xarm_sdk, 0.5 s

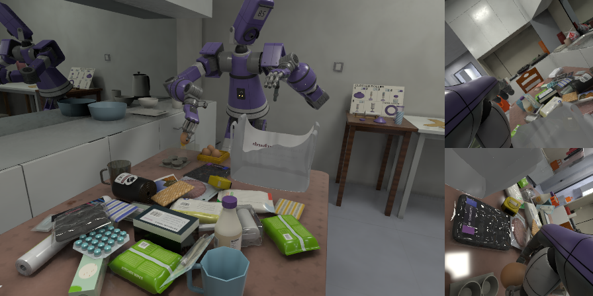R 627 -56 134, 29 -28 -91, 71 70 1, 22, tips 15 21 124, 16 72 125, 7 45 63, -10 42 56. L 528 283 336, 45 -4 -89, -89 7 -45, 96, tips 15 26 115, 21 -120 115, 4 -120 116, -13 -121 113. Base. Camera 1649 510 465, -89 -34 -31, -37 93 4
right.set_servo_cartesian([627.0, -56.5, 134.0, 179.5, 23.8, 134.5])
right.set_gripper_position(196)
right.move_thumb(14.8, 21.0, 124.1)
right.move_index(15.6, 71.5, 125.2)
right.move_middle(6.5, 44.9, 62.7)
right.move_ring(-9.8, 42.3, 56.3)
left.set_servo_cartesian([528.5, 283.2, 335.7, -153.2, -0.2, -94.7])
left.set_gripper_position(850)
left.move_thumb(15.4, 26.1, 115.2)
left.move_index(20.9, -119.6, 115.0)
left.move_middle(4.3, -120.1, 116.5)
left.move_ring(-12.6, -121.0, 113.1)
base.move(0.0, 0.0, 0.0)

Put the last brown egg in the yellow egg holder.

right.set_servo_cartesian([526.2, 9.7, 134.9, 179.8, 23.8, 133.0])
right.set_gripper_position(62)
right.move_thumb(15.9, 35.5, 121.2)
right.move_index(17.1, 57.5, 122.1)
right.move_middle(6.5, 44.9, 62.6)
right.move_ring(-9.7, 41.5, 57.0)
left.set_servo_cartesian([528.4, 283.3, 335.7, -153.2, -0.1, -94.7])
left.move_thumb(15.4, 26.2, 115.1)
left.move_index(21.0, -120.4, 115.0)
left.move_middle(4.3, -120.0, 116.5)
base.move(0.0, 0.1, 0.0)
